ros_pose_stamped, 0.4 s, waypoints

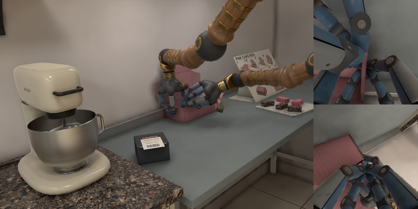R 705 8 969, 73 58 -37, 20 34 92, 1, tips 0 -10 180, 10 0 180, 1 10 180, -8 0 179. L 777 24 913, -1 -6 -100, -70 71 -4, 17, tips 0 14 176, 19 -2 175, 1 -22 175, -10 2 175. Base. Camera -217 995 1351, 73 -63 -27, -67 -74 -8
right_pose: {position: {x: 0.7048, y: 0.0075, z: 0.9685}, orientation: {x: 0.304, y: 0.770, z: 0.486, w: 0.280}}
right_gripper: {position: 0.0006}
right_thumb: {thumb_x: 0.0000, thumb_y: -0.0098, thumb_z: 0.1802}
right_index: {index_x: 0.0098, index_y: 0.0001, index_z: 0.1801}
right_middle: {middle_x: 0.0005, middle_y: 0.0104, middle_z: 0.1797}
right_ring: {ring_x: -0.0084, ring_y: 0.0001, ring_z: 0.1794}
left_pose: {position: {x: 0.7772, y: 0.0239, z: 0.9127}, orientation: {x: 0.379, y: -0.925, z: 0.027, w: 0.016}}
left_gripper: {position: 0.0167}
left_thumb: {thumb_x: 0.0000, thumb_y: 0.0143, thumb_z: 0.1756}
left_index: {index_x: 0.0188, index_y: -0.0025, index_z: 0.1746}
left_middle: {middle_x: 0.0013, middle_y: -0.0219, middle_z: 0.1746}
left_ring: {ring_x: -0.0100, ring_y: 0.0024, ring_z: 0.1749}
base: {forward: 0.0000, left: 0.0000, turn_left: 0.000}

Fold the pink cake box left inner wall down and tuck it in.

right_pose: {position: {x: 0.7088, y: 0.0150, z: 0.9686}, orientation: {x: 0.301, y: 0.772, z: 0.487, w: 0.275}}
right_gripper: {position: 0.0000}
right_thumb: {thumb_x: 0.0000, thumb_y: 0.0168, thumb_z: 0.1630}
right_index: {index_x: -0.0266, index_y: 0.0002, index_z: 0.1532}
right_middle: {middle_x: 0.0002, middle_y: -0.0241, middle_z: 0.1544}
right_ring: {ring_x: 0.0251, ring_y: 0.0001, ring_z: 0.1534}
left_pose: {position: {x: 0.7742, y: 0.0201, z: 0.9125}, orientation: {x: 0.374, y: -0.927, z: 0.027, w: 0.009}}
left_gripper: {position: 0.0005}
left_thumb: {thumb_x: 0.0000, thumb_y: 0.0074, thumb_z: 0.1716}
left_index: {index_x: 0.0178, index_y: 0.0025, index_z: 0.1726}
left_middle: {middle_x: -0.0028, middle_y: -0.0147, middle_z: 0.1715}
left_ring: {ring_x: 0.0050, ring_y: 0.0004, ring_z: 0.1649}
base: {forward: 0.0001, left: 0.0000, turn_left: 0.000}
